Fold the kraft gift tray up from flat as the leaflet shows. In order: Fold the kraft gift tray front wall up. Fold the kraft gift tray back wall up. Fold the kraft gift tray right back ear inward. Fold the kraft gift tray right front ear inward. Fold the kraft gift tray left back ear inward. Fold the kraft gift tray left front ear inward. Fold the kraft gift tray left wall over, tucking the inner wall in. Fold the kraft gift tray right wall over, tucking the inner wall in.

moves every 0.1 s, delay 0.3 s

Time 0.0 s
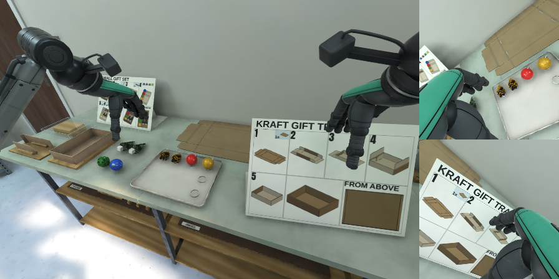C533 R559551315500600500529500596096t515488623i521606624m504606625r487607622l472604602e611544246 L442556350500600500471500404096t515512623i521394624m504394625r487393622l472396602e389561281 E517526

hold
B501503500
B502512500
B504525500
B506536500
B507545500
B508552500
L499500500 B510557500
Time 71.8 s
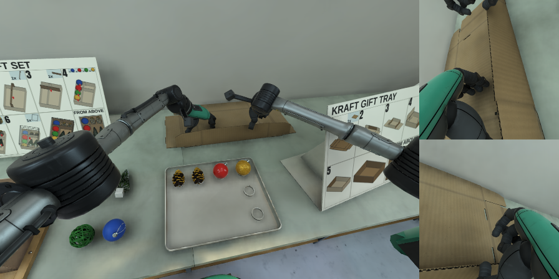C546 R545608379504599511533488594025t516520605i516577607m506543574r490540566l478539560e597561291 L494619376497599511411502454096t515510622i521397625m504397626r488396622l472399604e452554285 E486538

R501509501
R501506500t500496501 Lm501500501
R501503498
R500500496t500494502i499502502
R498496493499497500500
R496494491499494500500t501497502
R495494492498492500500t499496506i499505506
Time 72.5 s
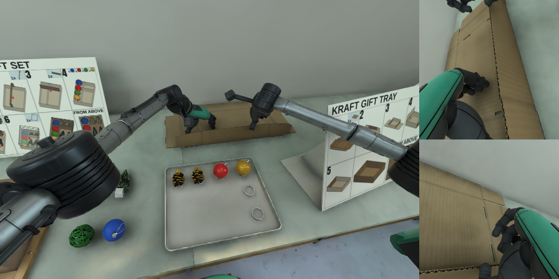C546 R545607377504599511533488594029t515516607i516577608m506543574r490540566l478539560e598560290 L494619376497599511411502454096t516510622i521397625m504397625r488396622l472399604e452554285 E486538

R493497493498491501500t499498504i500503504 Li500499500m500499502
R491498494498491501500t499495509i500507510
R489499494497491500500i500502503
R486500496497490500500t500495508i500506509
R484501497497491500500t500497504i500501502 Li500501500
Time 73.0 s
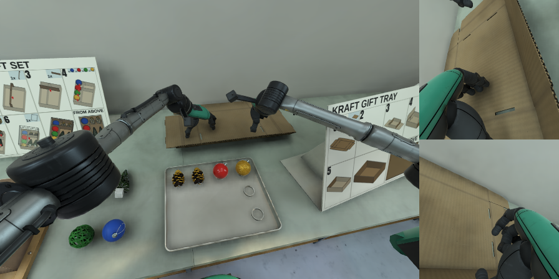C546 R541603371502599510518490598037t515511612i515583614m506543574r490540566l478539560e603557290 L493619375496599511412502452096t516511622i521396625m505397625r488396622l472399604e453554283 E486538

R484501497498492500500t500496505i500504506
R486501498498493501500i500501502 Lm500498502
R490502500498495501500t500494502i500507502
R493503502499497500500t501489500i501510500
R497503503499498500500i500509500
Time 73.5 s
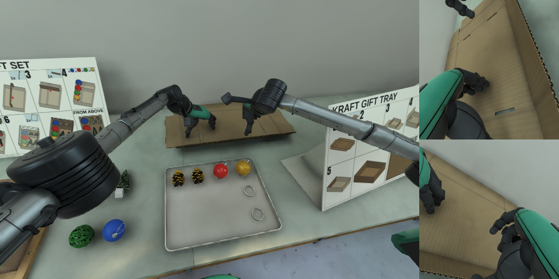C546 R533601367501600507502493600048t515504623i515590624m506543574r490540566l478539560e603557290 L493619375496599511412502452096t516511622i521397625m504397625r488396622l472399604e453554283 E486538

R499503504t500494500i500505500
hold
L496520497m499497501
hold
hold
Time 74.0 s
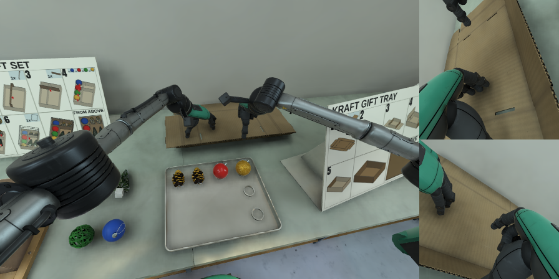C546 R531601367500600505497495600065t515492624i515602625m506543574r490540566l478539560e602557291 L493619375496599511412502452096t516511622i521397625m504397625r488396622l472399604e453554283 E486538

hold
hold
R500504504
Lm500497502
R500504504
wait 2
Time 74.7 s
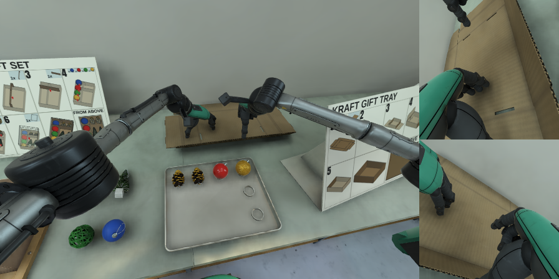C546 R531601367500600505497495600065t515493624i515601625m506543574r490540566l478539560e602557291 L493619375496599511412502452096t516510622i521397625m504396625r488396622l472399604e452554283 E486538

hold
Lm499497501
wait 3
Rm500500501
Rt500499500i501501500m500500508r500499503
Rt500497499i504503499m499506527r500497518l501498510
Rt500496499i505504499m498532545r498518546l500505533
Ri505504499m498554540r497550552l496534546
Rm499549521r498562533l491564530
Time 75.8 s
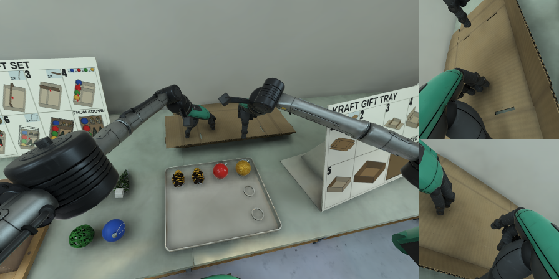C546 R531602367500600505497495600066t515491624i516602625m506543586r490538572l479538562e602557291 L493619375496599511412502452096t516510622i521397625m504396626r488396622l472399604e452554283 E486538

Rt500499500i501503499l492555509 Lm499497500
Rm500515500r500519499l498529495
Rr500511498l501508496
Rr500507499l501505497
R500503503
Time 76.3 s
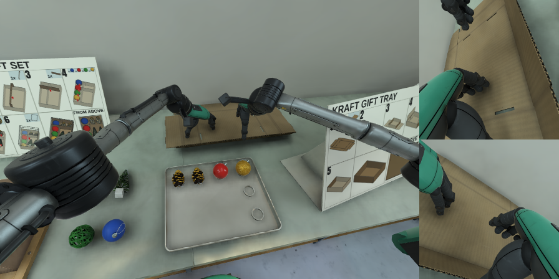C546 R531602367500600505497495600096t515488623i521604625m504601626r488600623l471599605e602557291 L493619375496599510412502452096t515510622i521397625m504396625r488396622l472399604e452554283 E486538

R501504502499498500500
R502508501498496500500t500501501i500501500m500499500r500499500 Lm500497502
R502512501498494500500l501499501
R501514501498493500500t500503501i500499501m500497500r500497500l500498501
R501515502497493500500
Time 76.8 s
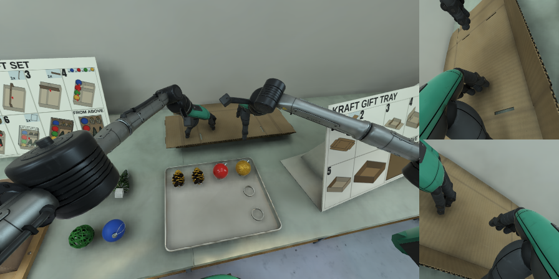C546 R531602366500600505495495600096t515488623i521604625m504606626r488607622l472604602e602557290 L493619375496599510412501452096t515510622i521397625m504396624r488396622l472399604e452554283 E486538

R500516503497493500500t500506501i500494501m500496500r500495500l500498501
R500516503498494500500i500496500m500496499r500495500
R500514503498496500500t500505500m500496500r500495500l500495503
R500511504499498500500t499503500m500495500r500496500
R500507504499498500500i500504498l500499500
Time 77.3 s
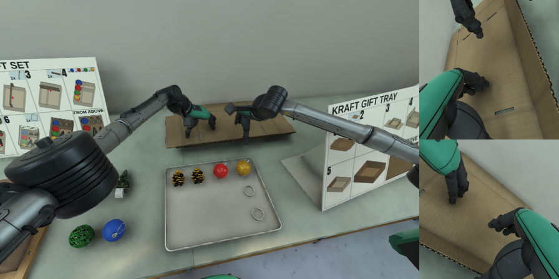C546 R531609365500600501481499598089t516494625i521597627m504601625r488601622l472602604e603558289 L493619375496599511412502452096t516510622i521397625m504396625r488396622l472399604e452554283 E486538

Rt500501500l501499501
Ri500505498
R500503503t500507501m500498500
Rt500502500i501507498r500498500
Rt500506500i501501498m500493500r500492500l500495502
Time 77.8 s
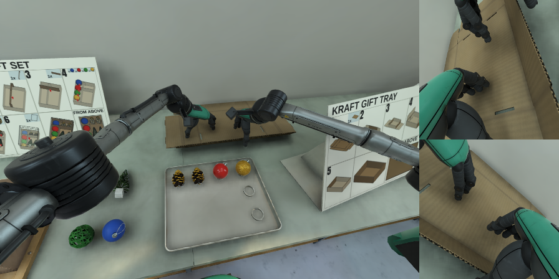C546 R531612366500600500478500598083t515498624i520595627m504596625r488597622l473597606e603558289 L493619375496599511412502452096t516510622i521397625m504396625r488396622l472399604e452554283 E486538

Rt500502499i500496498m500495500r500490500l500494503
Rt500503500i500493499m500495500r500495500l500492503
Rt500504500i500491499m500495500r500496500
Rt500504500i500495500r500498500
Ri500496500
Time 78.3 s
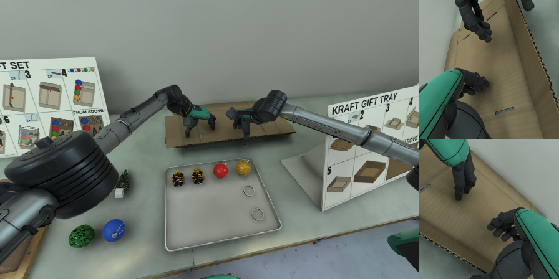C546 R531612365500600500478500598072t515504624i521592625m504590625r488588622l473590609e603558289 L493619375496599511412502452096t516510622i521397625m504396625r488396622l472399604e452554283 E486538

Rt500510500i500496500m500497500
Rt500501500i500498500r500498500
Rt500505500i500494500m500493500r500492500l499498499
Rt500498500m500495500r500490500l499493499
Ri500495500m500495500r500495500
